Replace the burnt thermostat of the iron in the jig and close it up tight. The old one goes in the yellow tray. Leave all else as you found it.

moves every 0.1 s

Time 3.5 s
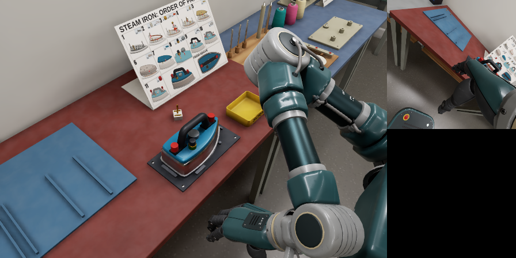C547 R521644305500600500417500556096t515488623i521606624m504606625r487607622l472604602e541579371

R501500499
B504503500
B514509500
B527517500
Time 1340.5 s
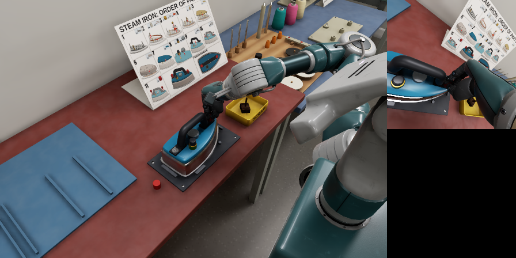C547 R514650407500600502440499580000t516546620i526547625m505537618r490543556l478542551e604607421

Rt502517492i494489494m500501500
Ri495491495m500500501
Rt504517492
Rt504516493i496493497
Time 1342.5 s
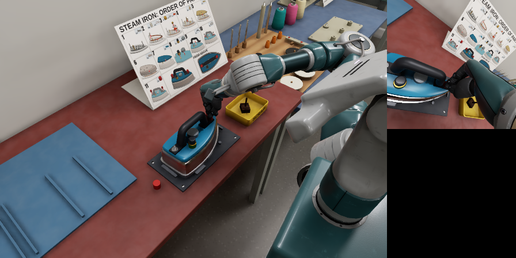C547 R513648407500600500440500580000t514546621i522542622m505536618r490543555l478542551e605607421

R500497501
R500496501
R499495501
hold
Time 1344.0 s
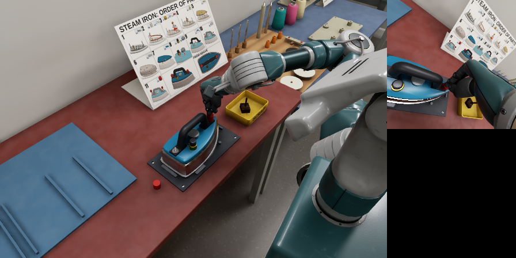C547 R513646408500600501440499580000t514548621i522545624m505538618r490543555l478542551e604607421

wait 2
Rt502495501i501502500m501510505r500500501
Rt501489503i502509502m501517507r500498504l501499502
Rt501481503i503518502m501522506r500496505l500499503
Rt501476504i502521502m501526507r500498508l501498507
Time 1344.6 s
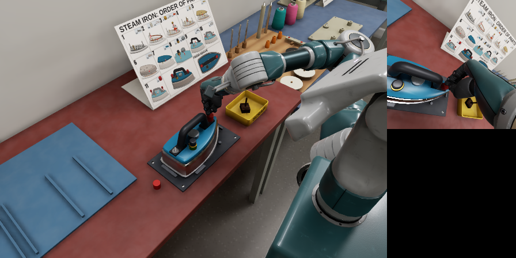C547 R513646408500600501440499580000t516549619i524554626m505543617r490540560l479541554e604607421

Ri501519500r500499506l500499504
Rm501517504r500500505l500499504
Ri499504500l500499503
Rm500504501
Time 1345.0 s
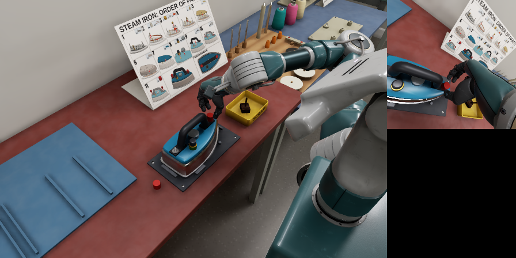C547 R513646408500600501440499580029t515525624i524569626m506568625r490540566l479539560e604607421

Rl500500501
hold
R500500498500498500500
R500500499500494500500
R500500500500490500500
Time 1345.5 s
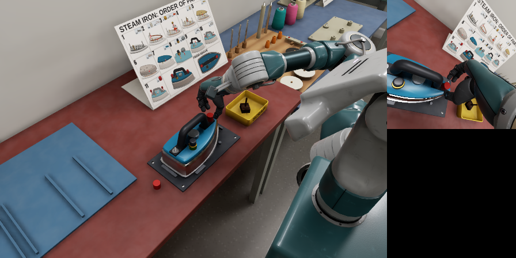C547 R513646408500600501435499576029t515524624i524569626m506569625r490540566l479539560e605607421

R500501500500487500500
R499501500500486500500
R499501500500486500500
R500501500500486500500
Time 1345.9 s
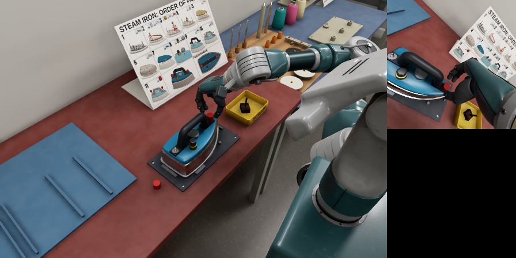C547 R513647408500600500421500561029t515524624i524569626m506569625r490540566l479539560e610610419

R500501499500487500500
R499500499500490500500
R499500499
hold
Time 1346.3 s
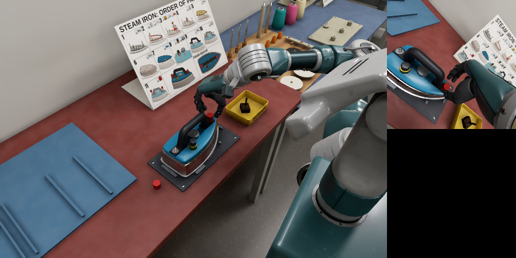C547 R512647409500600500414500551029t515524624i524569626m506569625r490540566l479539560e612612418

hold
R501502498
R501505498
R500507499
R500507499
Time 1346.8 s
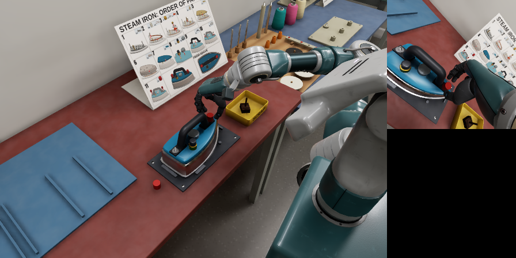C547 R512649409500600500414500551029t515524624i524569626m506569625r490540566l479539560e613612418

R500506499
R500505499
hold
R500501498499500500500
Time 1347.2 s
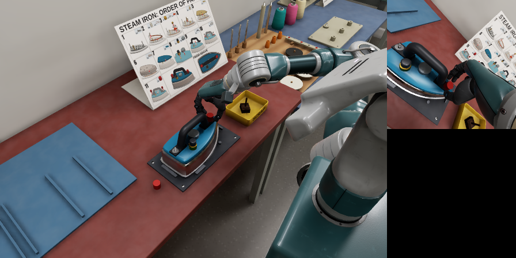C547 R512652409500600500414500551029t515524624i524569626m506569625r490540566l479539560e613613418

hold
hold
R500499499t500502501i500496500m500497500
Rt500504501i500494500m500495500
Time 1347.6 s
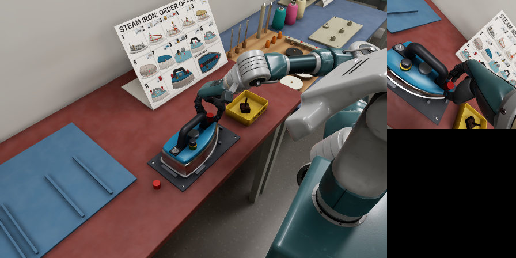C547 R512652409500600499414501551027t515525625i524567626m506567626r490540566l479539560e613613418

Rt500505500i500494500m500495500
Rt500506500i500493500m500495500
Rt500501500i500493500m500495500
Ri500493500m500494500
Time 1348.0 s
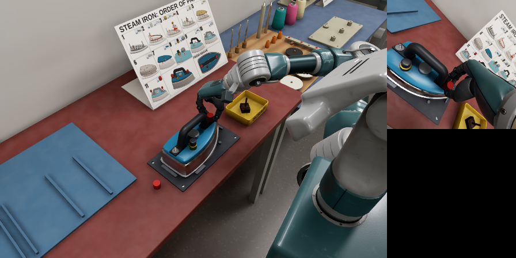C547 R512652409500600499414501551017t515528625i524559626m506561626r490540566l479539560e613613418

Ri500498499m500494500
Rt500501499m500494500
Rm500494499
Rt500509498i499495499m500498498r500500499
Rt501516496i499491498m500495497r500500497l500500498
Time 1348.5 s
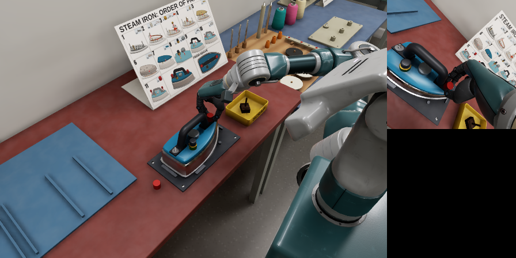C547 R512652409500600499414500551014t515528625i524558626m506556626r490540566l479539560e613613418

Rt502521494i498489496m499492495
Ri498489496r500500497l501500497
Rr500500497
Rr500500497l501501497
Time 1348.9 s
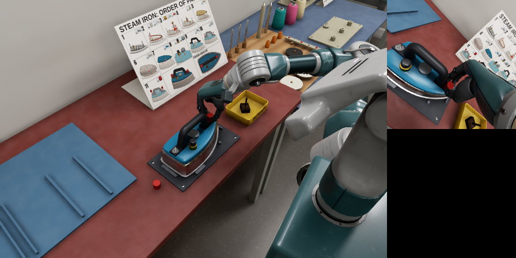C547 R512652409500600499414501551012t515530624i525557626m506556625r490540562l479539557e613613418

Rr500500497
hold
Rr500501497l500500498
R501499498501503500500
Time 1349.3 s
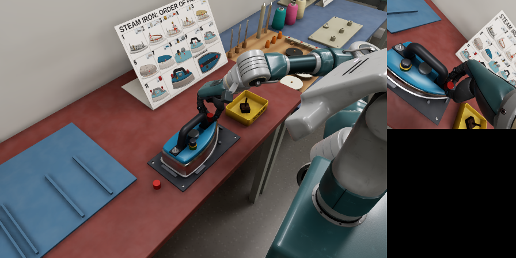C547 R512652409500600499414500552012t515530624i525557626m506556625r490541558l479540554e613613418

R501499498501505501500i497489496r500501498l500500498
R500499499500506500500
R501499499500505500500t504519494r499501499l500501499
R500499499500503500500
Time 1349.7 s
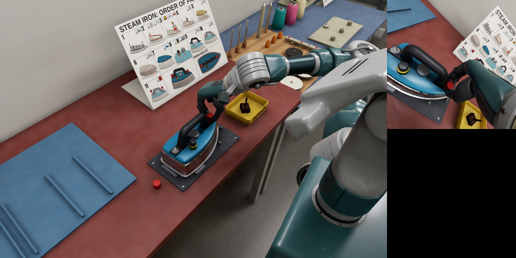C547 R512652409499600500419500558012t514530624i524557626m506556625r490542557l479541552e612613418

hold
Rt505521493i497488495m500490495r500501499l500501499
hold
Rr500501499l500501499
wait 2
R501499498500503500500
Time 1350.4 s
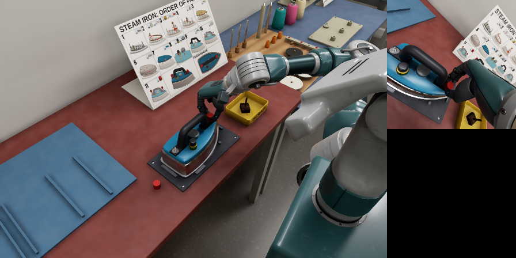C547 R512652409500600499419500559012t514530624i524557626m506556625r490543556l478542551e612612418

R501499499500505500500
R501499499501506500500
R501499498501506500500
R501499498500504500500
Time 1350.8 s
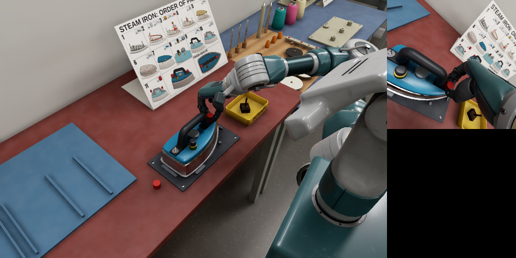C547 R512652409499600500424500565012t513530624i524557626m506557625r490543556l478542551e611612419

Rt507521493
hold
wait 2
R500499499500503500500
R500499499500505500500
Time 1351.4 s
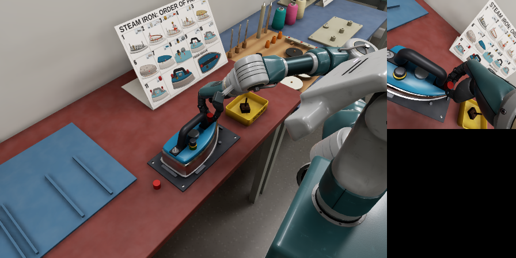C547 R512652409499600499426500567012t513530624i524557626m506557625r490543556l478542551e610612419

R500499498500506500500t508521494
R500499498500506500500
hold
Rt509522493
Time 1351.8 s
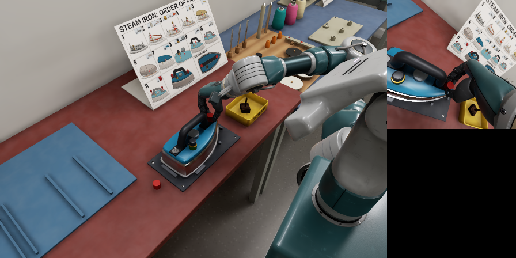C547 R512652409499600499430500572012t513530625i524557625m506557625r490543556l478542551e608611420

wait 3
R501499499501503500500
R501499499501505500500t510522493
R501499499500506500500e496494500
R501499499500506500500
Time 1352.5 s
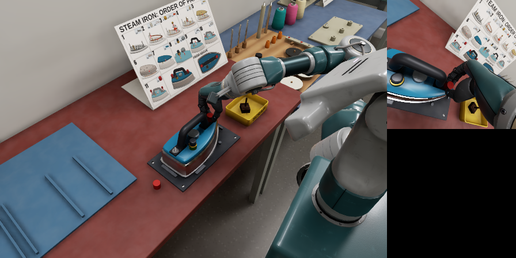C547 R513652409499600500434500575012t513530625i524557626m506557625r490543556l478542551e607609420

R500499499500504500500
hold
hold
Rt511522492m499489494
hold
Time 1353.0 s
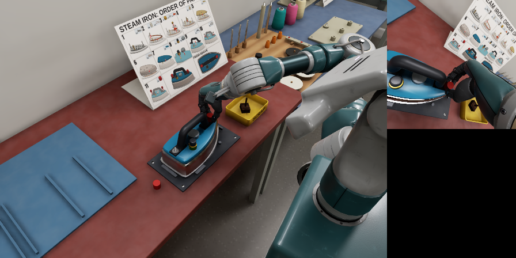C547 R513652409499600499437500577012t514530625i524557625m506557625r490543556l478542551e606609420

hold
R501499499500503500500
R501499499500506500500t507521493i497487495m500490495
R500499499500506500500
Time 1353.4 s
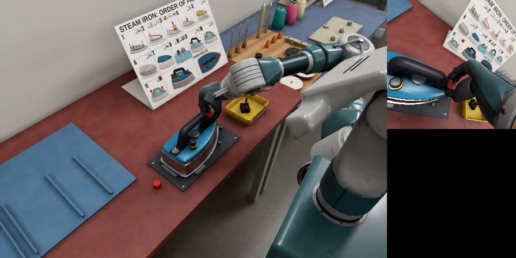C547 R513652408499600499440500580011t516531624i524557626m505556625r490543556l478542551e605608421

R501499499501506500500
hold
hold
hold
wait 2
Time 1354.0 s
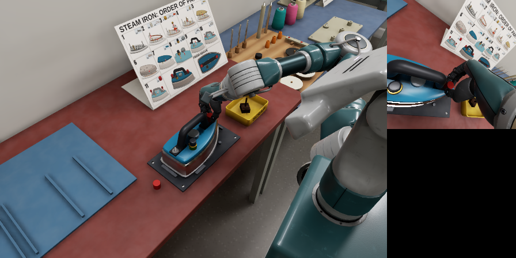C547 R513652408499600500444499583011t516531624i524557626m505556625r490543556l478542551e604608421

R501499499500503499500
R501499499500506499500
R501499499500507500500
R501499499500506500500
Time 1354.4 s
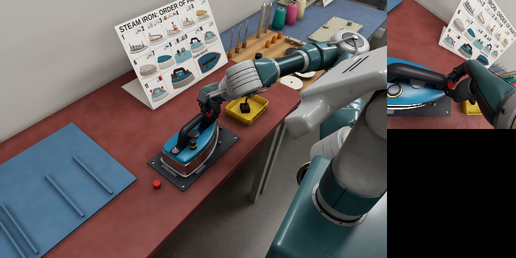C547 R513652408500600500449500586011t515531624i524556626m505556625r490543556l478542551e602607422

hold
R501499499500502500500
hold
hold
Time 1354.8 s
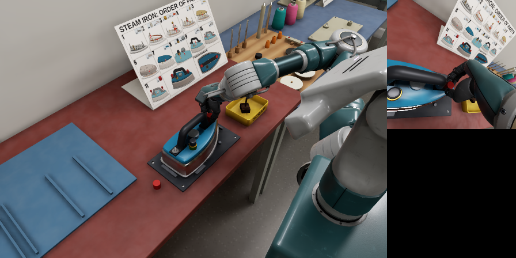C547 R513652408499600500451500587011t515531624i524556625m505557625r490543556l478542551e601606422

hold
R501499499500503500500
R501499499500505500500
R501499500500506500500
R502499500500506500500
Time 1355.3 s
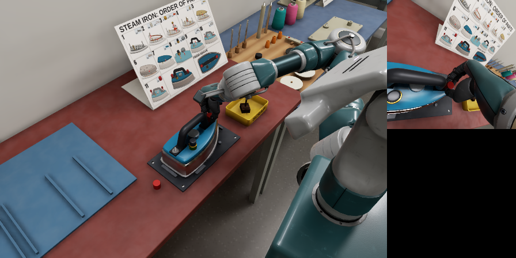C547 R513652408499600500456500590011t514531624i524556625m505557625r490543556l478542551e599606422

R502499500500505499500
hold
R502499500500501500500
hold
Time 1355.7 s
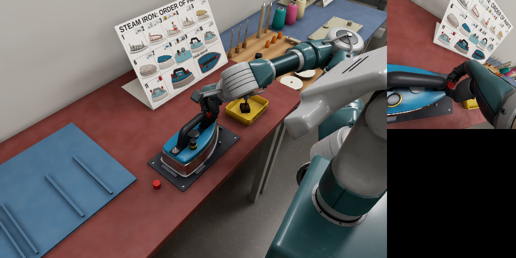C547 R513652408499600500459500591010t514531624i524556625m506557625r490543556l478542551e598605423

hold
R500499499500500500500
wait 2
R501499499
R500499499500500500500
hold
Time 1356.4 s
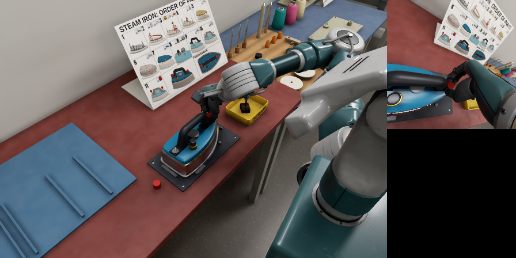C547 R513652408499600500458500591010t514531624i524556625m505557625r490543556l478542551e598606423

hold
hold
R500499499500500500500
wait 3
Rt509517494i498490496m500492496
Rt503507499i499496499m500497499
Rt500499500i500501500m500501500
Rt500499500i499502500
Rt501499500i500502500m500502500
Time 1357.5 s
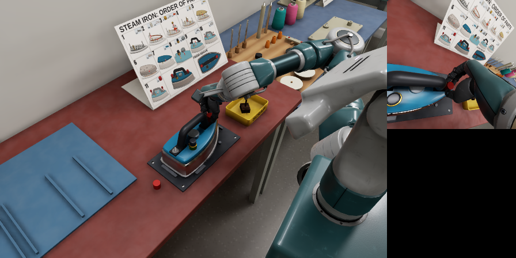C547 R512652409499600500458500591015t513528625i524558626m505558625r490543556l478542551e598606423

Rt501499500i500502500m500502500
R500500498t501496500i500506500m500507500r500500501l500500501
Rt501491499i499514499m500511500r500498504l500498504
Rt501493500i500512500m500510500r500499504l500499503
Rt501498500i500507500m501506500r500498506l501498505
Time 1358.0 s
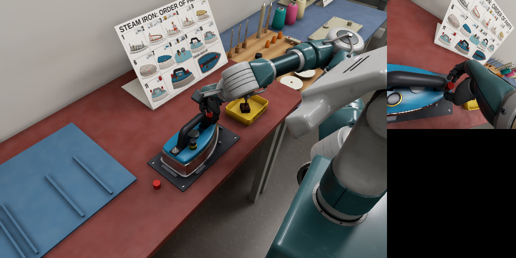C547 R512652408499600500458500591033t514521624i524570625m505569625r490541559l478541554e598605423

Rl500500503
Rr500500504l500500502
Rt500501500r500500502l500500502
Rr500500503l501499503
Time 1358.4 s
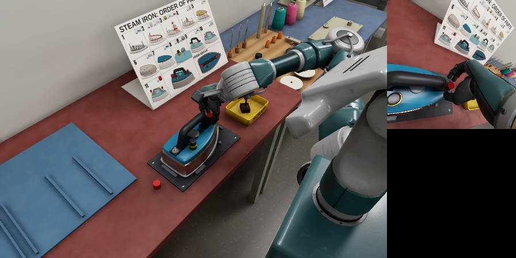C547 R512652408499600500458500591034t515522624i524571625m506571625r490540564l478540558e598605423

hold
hold
R501493499500502500500
R502486499500503500500
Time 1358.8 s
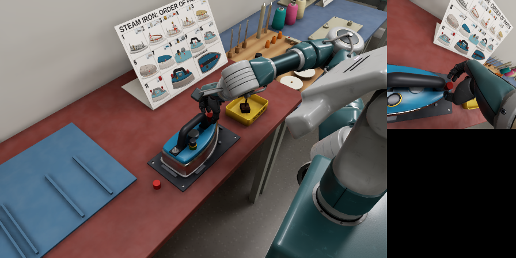C547 R513650409499600499459500591034t515522624i524571625m506571625r490540566l479539560e598605423

R501477500501504499500
R500471499501504499500
R497466496500508499500
R495466492500513500500
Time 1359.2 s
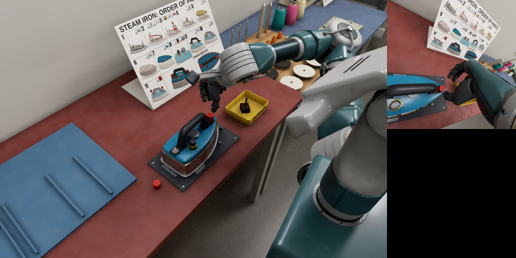C547 R512637408500600500469500595034t515522624i524571625m506571625r490540566l479539560e594600423

R492474488500516500500e473474498
R491484486500517499500e472469495
R491491486500518499500e472466492
R490495486500519500500e473466489
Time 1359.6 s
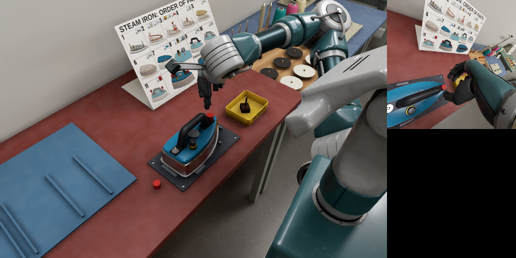C547 R508631403500600500495500600034t515522624i524571625m506571625r490540566l479539560e581587421

R490497486501519500500e474467486
R489498485500518500500e474467483
R489499484500518500500e474467480
R489499484500518500500e475468477
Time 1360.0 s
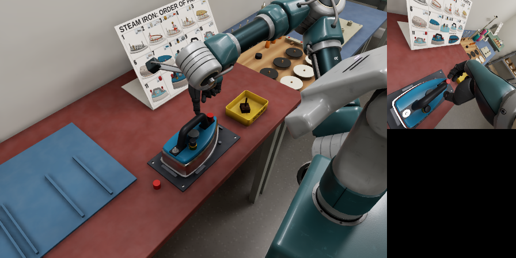C547 R503630397500600500523500597034t515522624i524571625m506571625r490540566l479539560e569572413

R489499484500518500500e475473477
R490499485500519500500
R490499485500519500500e476483480
R490499485500518500500e478483478
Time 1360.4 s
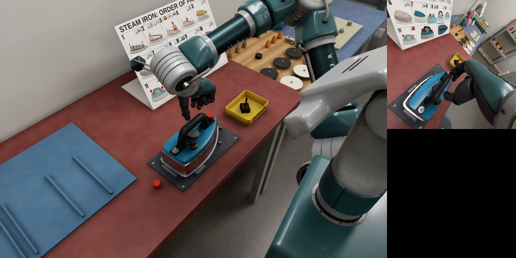C547 R499630391500600500549500587034t515522624i524571625m506571625r490540566l479539560e558562404

R490498485500518500500
R490499485500518500500
R489500486500518500500
R489500485499518500500
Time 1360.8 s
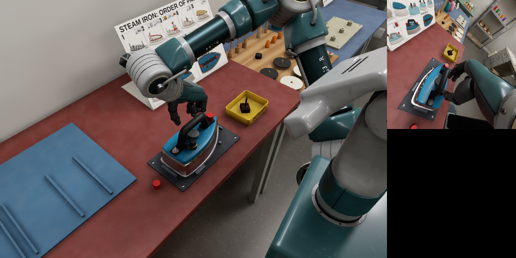C547 R494630385500600500571500570034t515522624i524571625m506571625r490540566l479539560e549559397

R490500485499519500500e480499488
R490499485500519500500
R489499485500518500500
R489500485500518500500
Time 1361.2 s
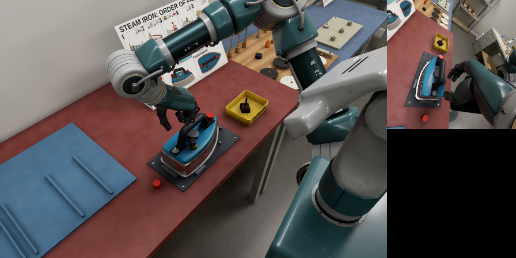C547 R489630379500600500588500548034t515522624i524571625m506571625r490540566l479539560e540559392

R490500485500518500500
R490499485500518500500
R490499485500518500500
R489500486500518500500
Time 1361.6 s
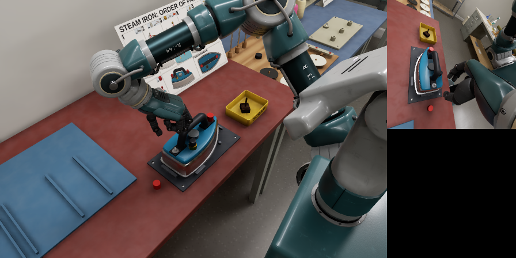C547 R484630373500600500598500522034t515522624i524571625m506571625r490540566l479539560e534560388

R489501486500519500500
R489501485500519500500
R490503485500518501500
R490506485500518501500e490512503
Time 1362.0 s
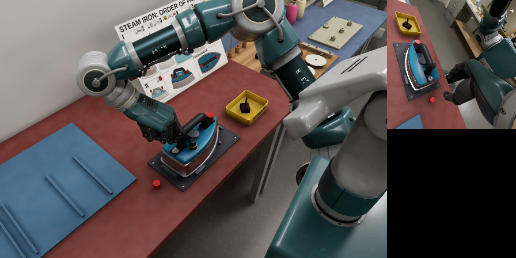C547 R480631367500600500600500494034t515522624i524571625m506571625r490540566l479539560e529562385

R490512486500518500500e489518509
R490519488499518500500e488523512
R492530490499514501500e489525514
R496539493500510500500
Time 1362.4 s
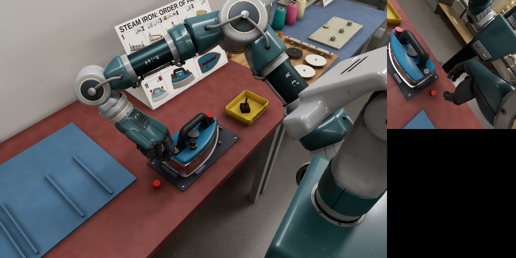C547 R476642362500600499596500471034t515522624i524571625m506571625r490540566l479539560e524571390

R499543496500507500500e491530515
R500542497500505501500
R500538499500504501500e494527512
R500532499500504500500e495528512
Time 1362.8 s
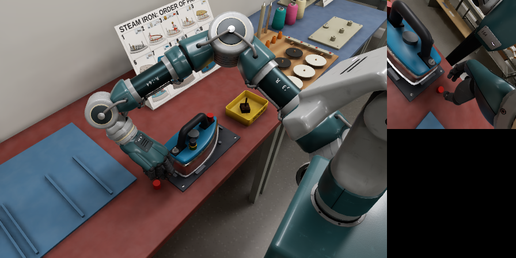C547 R475659362500600500593500463034t515522624i524571625m506571625r490540566l479539560e521582395

R500524499500503500500
R499516499
R500507498500501500500
hold
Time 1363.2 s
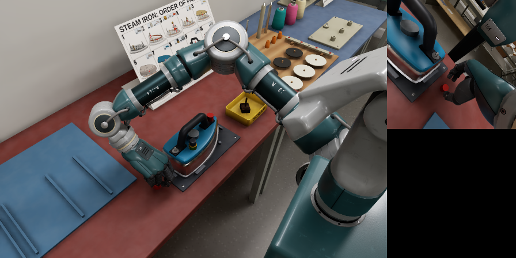C547 R475665362500600499592499461034t515522624i524571625m506571625r490540566l479539560e519589397

hold
R500500499
hold
R500500499
R500500500
hold
R500500499
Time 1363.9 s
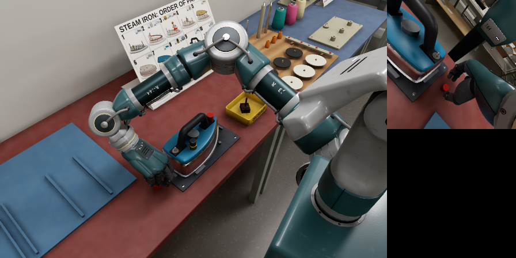C547 R475665362500600499592499461034t515522624i524571625m506571625r490540566l479539560e519589397

hold
hold
R500502498
R501505498
R501507498501499501500
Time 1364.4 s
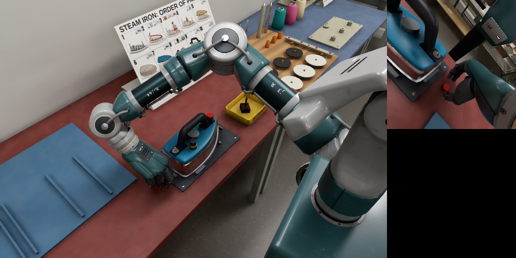C547 R475667362500600499592500461034t515522624i524571625m506571625r490540566l479539560e519589397

R500509499
R500509499501499500500
R500509499
R500507499e498509502
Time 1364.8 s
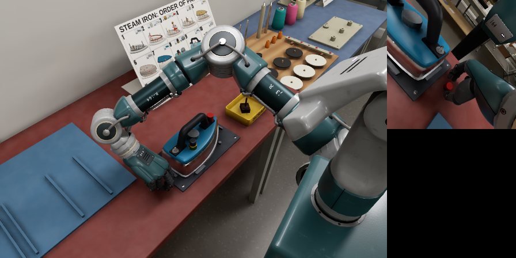C547 R475671362500600501593500462034t515522624i524571625m506571625r490540566l479539560e518591397

R500505499
R500502499
hold
R500500498500499500500
